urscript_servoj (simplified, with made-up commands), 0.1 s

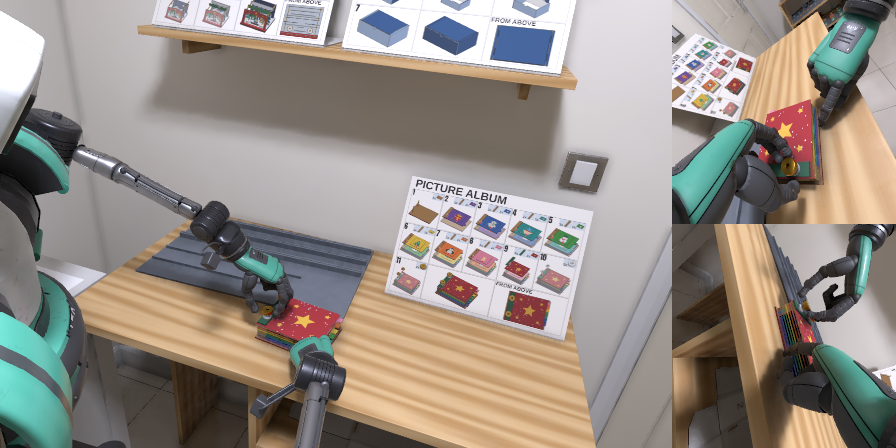R joints 43 18 -67 84 56 -35 -46, 478 123 0, 40 20 -90, 0 98 21, 0, tips 33 78 94, 29 111 121, 6 40 64, -10 37 59, -22 37 54. L joints 67 84 -88 120 55 -33 27, 433 282 66, 3 0 -100, -91 41 -3, 31, tips 15 -24 124, 24 -70 125, 6 -70 125, -9 -40 66, -21 -39 60. Torso joints 297. Base. Camera 171 -475 679, 42 78 -45, 89 -44 8
right: servoj([0.7566, 0.3060, -1.1672, 1.4666, 0.9824, -0.6036, -0.8033])
right: rq_move(255)
right: set_thumb([0.033, 0.078, 0.094])
right: set_index([0.029, 0.111, 0.121])
right: set_middle([0.006, 0.040, 0.064])
right: set_ring([-0.010, 0.037, 0.059])
right: set_little([-0.022, 0.037, 0.054])
left: servoj([1.1610, 1.4643, -1.5423, 2.0994, 0.9656, -0.5821, 0.4665])
left: rq_move(172)
left: set_thumb([0.015, -0.024, 0.124])
left: set_index([0.024, -0.070, 0.125])
left: set_middle([0.006, -0.070, 0.125])
left: set_ring([-0.009, -0.040, 0.066])
left: set_little([-0.021, -0.039, 0.060])
set_torso([0.297])
set_base([0.000, 0.000, 0.0000])

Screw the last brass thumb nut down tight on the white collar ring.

right: servoj([0.7572, 0.3046, -1.1676, 1.4643, 0.9817, -0.6037, -0.8033])
right: set_index([0.029, 0.109, 0.122])
right: set_little([-0.022, 0.037, 0.055])
left: servoj([1.2062, 1.4284, -1.6053, 2.1800, 0.6191, -0.7959, 1.0456])
left: rq_move(173)
left: set_thumb([0.015, -0.025, 0.124])
left: set_index([0.024, -0.071, 0.125])
left: set_ring([-0.010, -0.040, 0.066])
set_base([0.000, 0.000, -0.0004])
